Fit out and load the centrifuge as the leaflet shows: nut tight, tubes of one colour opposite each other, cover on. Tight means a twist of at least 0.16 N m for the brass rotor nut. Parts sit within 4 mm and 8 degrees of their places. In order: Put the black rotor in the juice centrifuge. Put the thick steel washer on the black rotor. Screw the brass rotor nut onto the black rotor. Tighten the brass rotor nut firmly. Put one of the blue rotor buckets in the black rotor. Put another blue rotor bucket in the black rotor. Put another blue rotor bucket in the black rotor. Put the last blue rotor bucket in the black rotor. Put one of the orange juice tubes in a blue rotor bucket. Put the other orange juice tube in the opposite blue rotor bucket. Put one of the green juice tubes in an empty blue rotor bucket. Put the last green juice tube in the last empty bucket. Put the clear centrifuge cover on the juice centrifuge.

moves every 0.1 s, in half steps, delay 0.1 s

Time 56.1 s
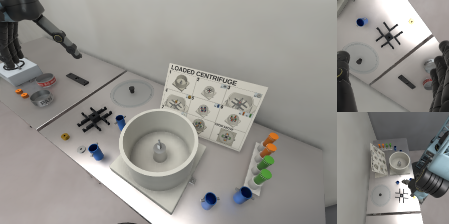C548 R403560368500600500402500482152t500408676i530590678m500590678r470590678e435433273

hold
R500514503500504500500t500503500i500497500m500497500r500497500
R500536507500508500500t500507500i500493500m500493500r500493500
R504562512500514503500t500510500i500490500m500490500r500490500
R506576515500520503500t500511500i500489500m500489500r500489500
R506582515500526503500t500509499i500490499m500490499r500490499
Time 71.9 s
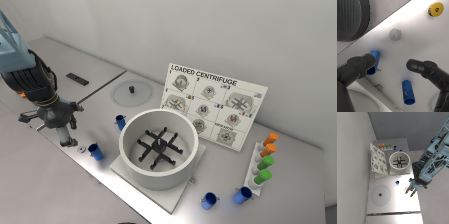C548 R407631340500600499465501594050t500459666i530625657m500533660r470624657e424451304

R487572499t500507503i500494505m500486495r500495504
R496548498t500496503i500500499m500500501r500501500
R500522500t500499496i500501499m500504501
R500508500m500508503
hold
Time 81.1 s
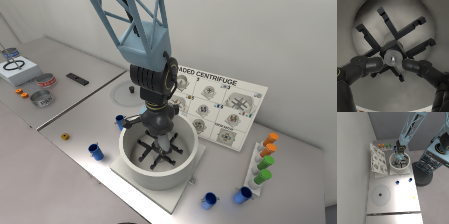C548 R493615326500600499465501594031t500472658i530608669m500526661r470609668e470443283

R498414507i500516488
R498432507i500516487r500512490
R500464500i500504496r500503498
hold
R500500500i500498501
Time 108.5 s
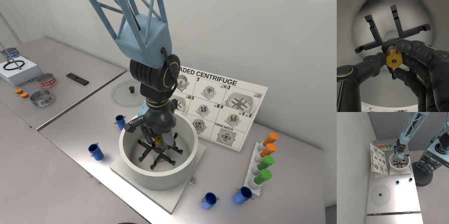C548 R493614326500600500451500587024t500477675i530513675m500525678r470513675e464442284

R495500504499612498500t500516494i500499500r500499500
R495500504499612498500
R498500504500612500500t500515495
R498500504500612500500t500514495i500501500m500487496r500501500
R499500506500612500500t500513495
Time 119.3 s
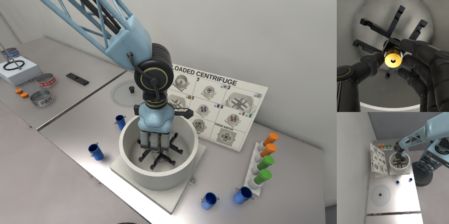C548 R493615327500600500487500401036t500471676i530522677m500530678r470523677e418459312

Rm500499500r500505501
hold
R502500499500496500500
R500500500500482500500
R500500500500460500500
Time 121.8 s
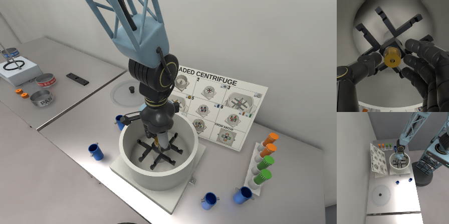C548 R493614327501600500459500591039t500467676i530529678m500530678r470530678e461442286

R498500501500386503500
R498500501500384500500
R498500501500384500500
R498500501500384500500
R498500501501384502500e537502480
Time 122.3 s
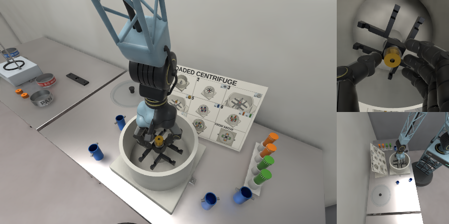C548 R493615327500600500401500513039t500467676i530529678m500530678r470530678e471442280

R497500500501384502500
R496500501500402500500t500502500i500498500m500497500r500497500
R497500500500444500500t500506500i500495500m500494500r500494500
Rt500509500i500492500m500491500r500495500
Rt500506500i500496500m500495500r500495500
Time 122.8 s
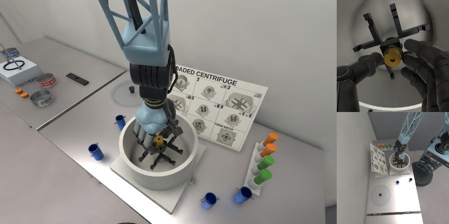C548 R492615327500600500420500440033t500470676i530527678m500527678r470526678e479443276

Rt500504500i500496500m500495500r500495500
Rt500501500i500500501m500499500r500499500
Rt500509497i500497499m500495498r500497498
Rt500520492i500491497m500489496r500492497
Rt500529487i500486495m500484494r500487495
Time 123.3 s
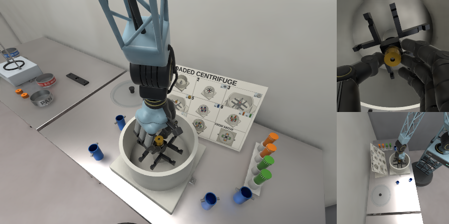C548 R492615327500600500419500441025t500474676i530522677m500522678r470521677e479443275

hold
R498498497500516500500t500527488i500492497m500481494r500492497
R499498496500556500500m500479493r500495499
R499498496500592500500i500497500
R498498497499610498500m500478493
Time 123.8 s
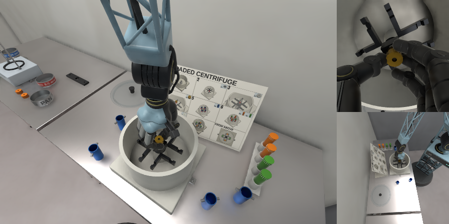C548 R493615328500600500408500462022t500479674i530508673m500524678r470508673e479443276

R496498495499614498500
R496498495499614498500
R496498495500612500500
R495498496500612500500
R495498496499612498500
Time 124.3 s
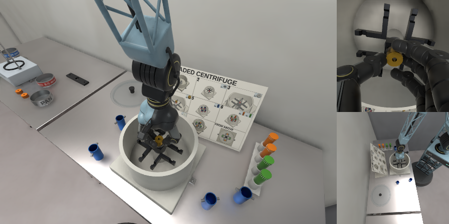C548 R494615327499600500416499555022t500479674i530507673m500524678r470507673e470442281

R494498499499614498500t500526489i500499500m500476492r500499500
R493498500499614498500
R493498500500612500500
R494498502500612500500
R494500502500612500500
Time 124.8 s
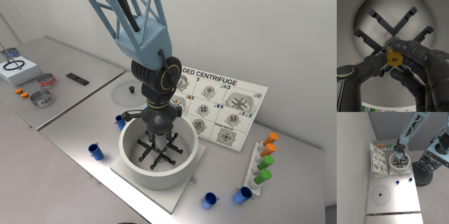C548 R494615326500600501499499600022t500479675i530506673m500524679r470506673e460442286

R495500504497612500500e446508532
R495500504497612500500
R496500505500612500500
R498500504500614500500
R499500506500614500500
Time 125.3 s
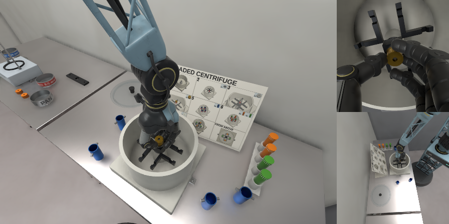C548 R493615325500600500582500557022t500480675i530506673m500525679r470506673e449444293

R500500507499614498500e443518534
R500498507499614498500m500474490
R502498509500614500500
R503498508502612499500
R505500506502610499500t500523489m500473490e443526534
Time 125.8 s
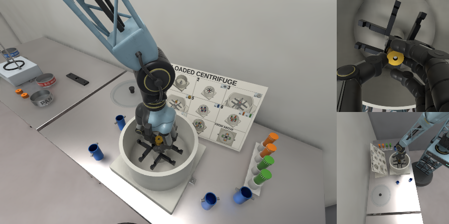C548 R492615325499600499593500464020t500481675i530504673m500525679r470506673e437447300

R509500508500610497500e443530537
R508500504500608500500e446532535
R508498504500606500500e451532531
R511498502500606500500t500522490i500505502e452534533
R509500498500602497500
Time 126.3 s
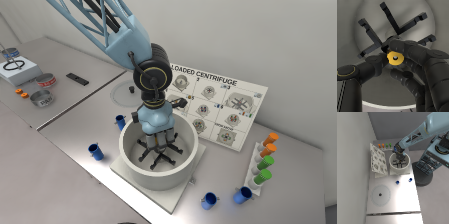C548 R491615327499600500528500404020t500481675i530502672m500525679r470506673e423454308

R508500497500574497500
Rt500523488m500479493r500501500
hold
hold
R506500491t500514493i500502500m500487496
Rt500502499i500499500m500497499r500499500
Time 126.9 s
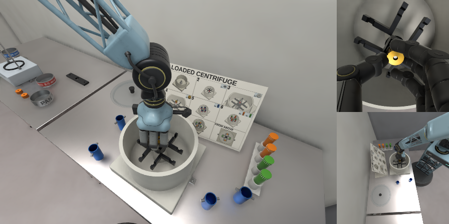C548 R491615328500600500488500401020t500482674i530504672m500525679r470506673e416459312

R506500491500504500500t500499500i500501500m500501500r500499500
Rr500501500
R504500495t500501499i500502500
Rt500502499i500502500m500502500r500503500
Rt500499499i500504500m500504500r500505500
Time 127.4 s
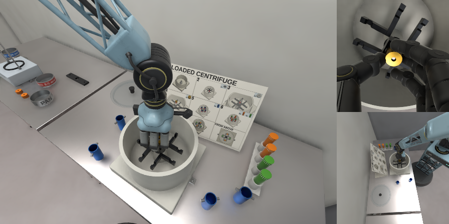C548 R492615327500600500487500401026t500476676i530504672m500526679r470507673e417459312

Rt500494499i500515503m500506499r500514503
Rt500489500i500522505m500508499r500519504
Rt500488500i500521505m500505499r500518504
Rt500493501m500502500r500512503
Rt500498501i500507502m500498500r500507502
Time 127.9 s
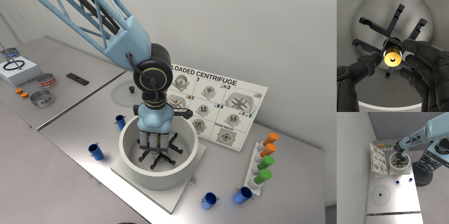C548 R492615326500600500486500401044t500466675i530526677m500534679r470526677e417459312

R500494500i500504501
R500480500t500502500
R496460501t500498500i500504500m500502500r500504500
R487436499500498500500i500504500
R468428501500494500500
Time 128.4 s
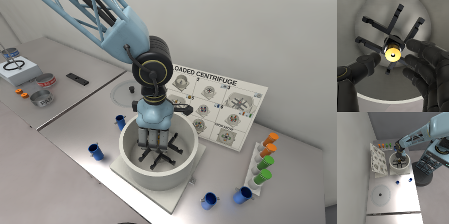C548 R492609327500600500486500401044t500465676i530532678m500533679r470532678e415457309

R435442503500490500500e458448419
R406464507499486498500e477440405
R384484511499482498500e480448408
R374498508498478501500
R367512508498476501500
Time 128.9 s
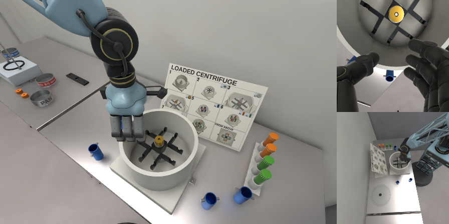C548 R471598328501600500498500400048t500463676i530535678m500534679r470534678e407443289

R367520508500474500500
R372530508501474502500
R376544507500474503500
R389564507500478503500
R407580509501480502500
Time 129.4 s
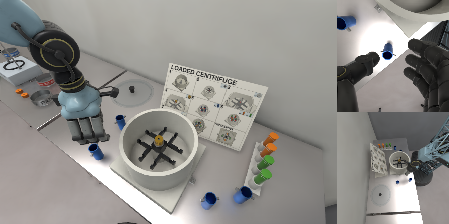C548 R439606330501600500520499402048t500463676i530535678m500534679r470534678e394443280

R438588506501484502500
R464584504501490502500
R484568502500496503500
R494546499
R502522499501500502500
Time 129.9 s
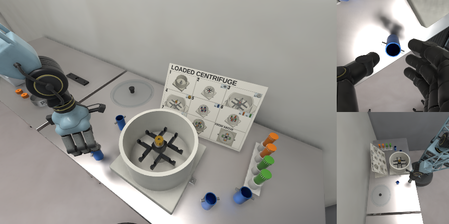C548 R426626331501600499530499404048t500463676i530535678m500534679r470534678e389453293

hold
R500500500
hold
hold
R500512500500498500500
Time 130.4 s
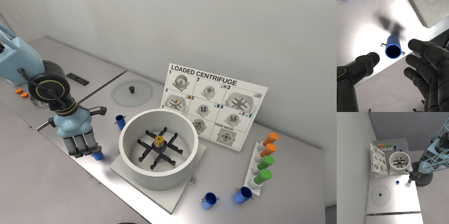C548 R426628332500600500530500404048t500463676i530535678m500534679r470534678e391454296

R497532500500496500500
R497542500
R497540500500496500500
R499530498e511518529
R500522500e509514523
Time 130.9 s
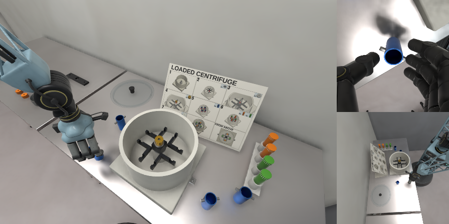C548 R426636331501600500532499405048t500463676i530535678m500534679r470534678e393458303

R500512503e507508512
Re506502505
hold
Rt500501500m500498499
Rt500504500i500496500m500495499r500496500
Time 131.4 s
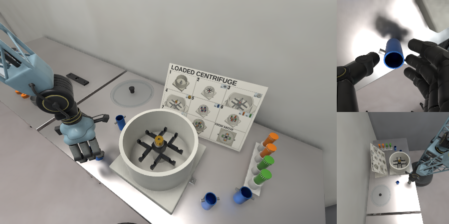C548 R426638332500600500532500405048t500463676i530535678m500534679r470534678e394460306

Rt500505500i500495500m500494500r500495500
Rt500505500i500495500m500495500
Rt500505500i500495500m500495500r500495500
Rt500505500i500495500m500496500r500495500
Rt500501500i500499500m500499500r500501500
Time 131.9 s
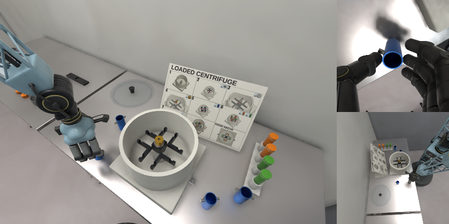C548 R426638332500600500532500405036t500469676i530529678m500528678r470529678e394460306

Rt500512496i500495498m500493498r500496498
Rt500521492i500491497m500487496r500491497
Rt500523491i500490497m500486496r500489497
Rt500520493i500491498m500482495r500491498
R500492500t500514495i500496499m500479494
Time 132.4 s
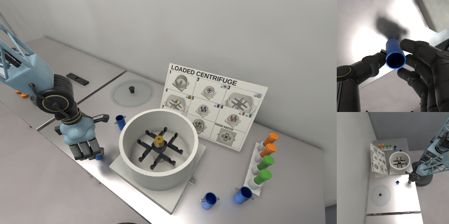C548 R426638332500600500532500405032t500477674i530519675m500532679r470519675e394460306

R500482500t500510497i500499500m500482495r500499500
R500462500t500506499i500502501m500484496r500502501
R502442499t500503500i500504502m500485497r500504502
R499436498t500501500i500505502m500487497r500505502
R499444498t500501500i500505502m500489498r500505502
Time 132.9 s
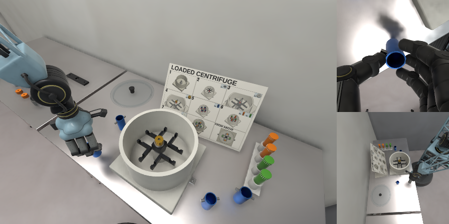C548 R426629332500600500533500405033t500475675i530519676m500532679r470519676e392456299

R500464500t500501500i500504501m500491498r500504501
R502484499t500501500i500503501r500503501
R502496499t500501499i500503500m500493498r500503500
Rt500501499
Ri500502500r500502500
